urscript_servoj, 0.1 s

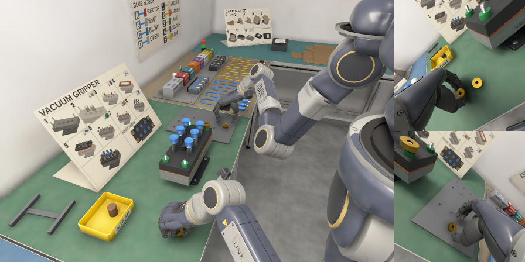R joints 12 28 52 88 13 -92 -68, 430 -461 853, 0 0 -100, 99 11 0, 37, tips 15 21 124, 24 73 125, 6 72 125, -10 41 66, -21 39 59. L joints -90 -12 49 109 -17 -74 45, 388 65 816, 0 0 -100, -100 0 0, 18, tips 15 -30 124, 24 -62 125, 6 -64 125, -10 -40 60, -21 -40 55. Torso joints 615. Base. Camera 194 401 1411, 32 -75 -57, -92 -40 0
servoj([0.2080, 0.4935, 0.9152, 1.5374, 0.2187, -1.6050, -1.1813]) # right
rq_move(158) # right
set_thumb([0.015, 0.021, 0.124]) # right
set_index([0.024, 0.073, 0.125]) # right
set_middle([0.006, 0.072, 0.125]) # right
set_ring([-0.010, 0.041, 0.066]) # right
set_little([-0.021, 0.039, 0.059]) # right
servoj([-1.5795, -0.2052, 0.8545, 1.9081, -0.2952, -1.2992, 0.7883]) # left
rq_move(208) # left
set_thumb([0.015, -0.030, 0.124]) # left
set_index([0.024, -0.062, 0.125]) # left
set_middle([0.006, -0.064, 0.125]) # left
set_ring([-0.010, -0.040, 0.060]) # left
set_little([-0.021, -0.040, 0.055]) # left
set_torso([0.615])
set_base([0.000, 0.000, 0.0000])

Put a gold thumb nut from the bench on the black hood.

set_thumb([0.015, 0.021, 0.125]) # right
set_middle([0.006, 0.073, 0.125]) # right
servoj([-1.5769, -0.1986, 0.8601, 1.9167, -0.2941, -1.3084, 0.7751]) # left
rq_move(246) # left
set_thumb([0.017, -0.049, 0.118]) # left
set_index([0.022, -0.052, 0.122]) # left
set_middle([0.005, -0.054, 0.121]) # left
set_ring([-0.010, -0.041, 0.057]) # left
set_little([-0.021, -0.041, 0.053]) # left
set_base([0.000, 0.000, 0.0001])
